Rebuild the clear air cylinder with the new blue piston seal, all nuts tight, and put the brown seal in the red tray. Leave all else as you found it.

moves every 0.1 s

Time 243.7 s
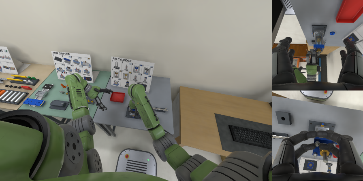C554 R502672330499600500400499492000t518493630i518505630m482511630r482487631e537634265 L447660345564576490515500599127t518574647i518426647m482426647r482574647e440614282

R508500500500456500500t500505497i500492495m500490495r500511495
R507500502500456500500t500506496i500491494m500489494r500511494
R506500503501456500500i500490494m500488494r500512494
R506500504501456500500i500489494m500487493r500513493
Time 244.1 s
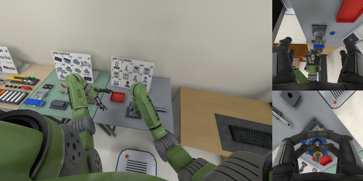C554 R504672330499600500420499441000t518494630i518505630m482511631r482487631e538632265 L447660345564576490515500599127t518574647i518426647m482426647r482574647e440614282

R506500505500456500500t500507495i500489493
R505500506500456499500i500488493m500486492r500514492
R504500506501460499500t500508495i500488492m500485491r500515491
R502500504501474500500i500487492m500484491r500516491
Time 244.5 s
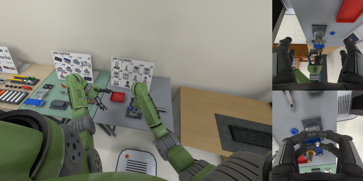C554 R506672333500600499470499405000t518494630i518504630m482511631r482487631e538630266 L447660346564576490515500599127t518574647i518426647m482426647r482574647e440614282

Rt500509494i500486491m500483490r500516490
Ri500486490m500482489r500517490
Rt500510494i500485490r500518489
hold
Rt500505496i500491493m500486492r500513492
Rt500497499i500502498m500496497r500504497
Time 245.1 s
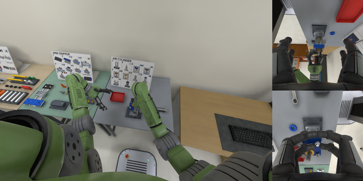C554 R506672333499600500485500401000t518494630i518504630m482511631r482488631e538630266 L447660346564576490515500599127t518574647i518426647m482426647r482574647e440614282

Rt500491501i500510501m500503500r500498500
Ri500511502m500505500r500496500
Rt500494501i500509502
R501499499500500500500m500504500
